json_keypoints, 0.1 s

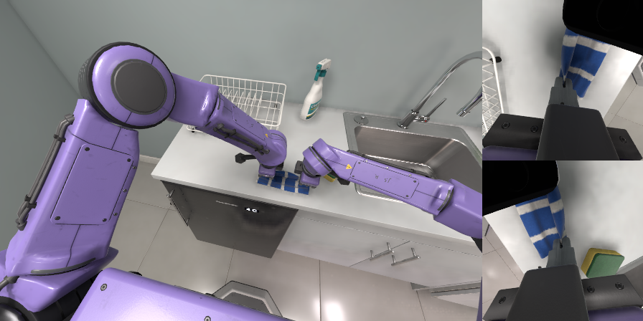R 531 -113 46, 34 -2 -94, 94 -6 34, 3. L 535 19 45, 34 0 -94, -94 -1 -34, 3. Camera 124 18 598, 61 14 -78, 23 -97 0
{"right": {"points": [490.6, -110.2, 158.9, 520.7, -112.4, 42.2, 542.0, -113.8, 49.9]}, "left": {"points": [494.2, 18.4, 157.4, 524.9, 18.6, 40.9, 546.1, 18.8, 48.7]}}

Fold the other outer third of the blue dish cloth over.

{"right": {"points": [485.5, -109.3, 154.8, 514.5, -111.6, 37.7, 537.8, -113.2, 46.1]}, "left": {"points": [489.2, 17.9, 154.3, 521.1, 18.3, 38.2, 539.9, 18.5, 45.1]}}
